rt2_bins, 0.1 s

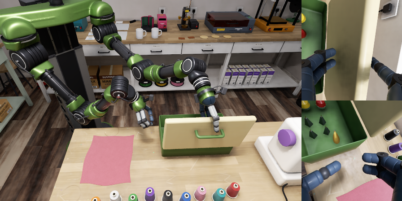R 665 7 142, 66 3 -75, 42 -85 33, 35, tips 0 -27 130, 12 25 130, -12 26 130. L 908 86 257, 50 -14 -85, 63 -62 47, 60, tips 0 39 146, 12 -38 147, -12 -38 147. Camera 1045 -420 775, -51 57 -65, 74 67 0

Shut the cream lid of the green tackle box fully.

0 129 126 128 128 128 128 180 128 126 128 128 130 128 128 130 128 126 129 128 129 128 128 134 128 128 128 128 128 128 128 128 128
